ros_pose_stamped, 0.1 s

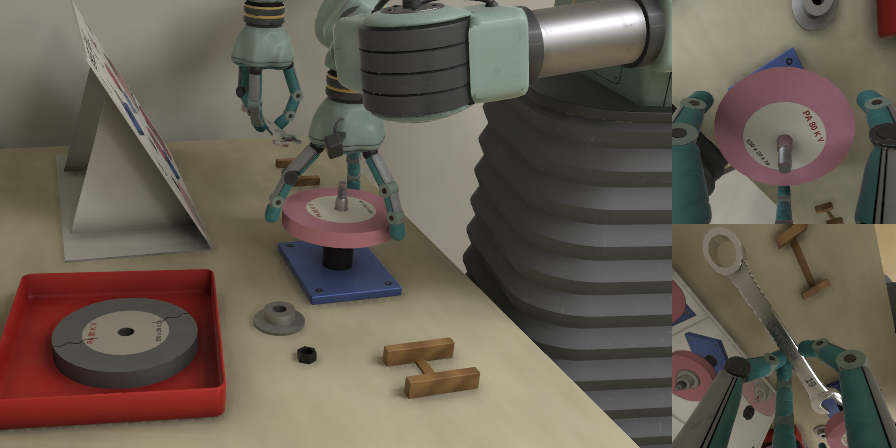R 488 -272 123, 0 0 -100, -64 77 0, 9, tips 0 -5 145, 24 12 146, -5 3 145. L 405 -3 87, 0 0 -100, 99 17 0, 142, tips 0 90 142, 78 -45 142, -78 -45 142. Base. Camera 590 954 493, -17 -90 -40, -99 16 6
right_pose: {position: {x: 0.4881, y: -0.2716, z: 0.1232}, orientation: {x: 0.339, y: -0.941, z: 0.001, w: 0.003}}
right_gripper: {position: 0.0095}
right_thumb: {thumb_x: 0.0000, thumb_y: -0.0054, thumb_z: 0.1449}
right_index: {index_x: 0.0244, index_y: 0.0124, index_z: 0.1459}
right_middle: {middle_x: -0.0045, middle_y: 0.0030, middle_z: 0.1454}
left_pose: {position: {x: 0.4055, y: -0.0034, z: 0.0869}, orientation: {x: 0.644, y: 0.765, z: 0.002, w: 0.000}}
left_gripper: {position: 0.1421}
left_thumb: {thumb_x: 0.0000, thumb_y: 0.0903, thumb_z: 0.1422}
left_index: {index_x: 0.0779, index_y: -0.0448, index_z: 0.1421}
left_middle: {middle_x: -0.0778, middle_y: -0.0448, middle_z: 0.1421}
base: {forward: 0.0000, left: 0.0000, turn_left: 0.000}

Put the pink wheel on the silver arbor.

right_pose: {position: {x: 0.4881, y: -0.2717, z: 0.1238}, orientation: {x: 0.339, y: -0.941, z: 0.001, w: 0.003}}
right_gripper: {position: 0.0150}
right_thumb: {thumb_x: 0.0000, thumb_y: 0.0148, thumb_z: 0.1312}
right_index: {index_x: -0.0052, index_y: -0.0030, index_z: 0.1282}
right_middle: {middle_x: 0.0222, middle_y: -0.0131, middle_z: 0.1215}
left_pose: {position: {x: 0.4053, y: -0.0041, z: 0.0956}, orientation: {x: 0.644, y: 0.765, z: 0.002, w: 0.000}}
left_thumb: {thumb_x: 0.0000, thumb_y: 0.0901, thumb_z: 0.1424}
left_index: {index_x: 0.0778, index_y: -0.0448, index_z: 0.1422}
left_middle: {middle_x: -0.0778, middle_y: -0.0450, middle_z: 0.1420}
base: {forward: 0.0000, left: 0.0001, turn_left: 0.000}
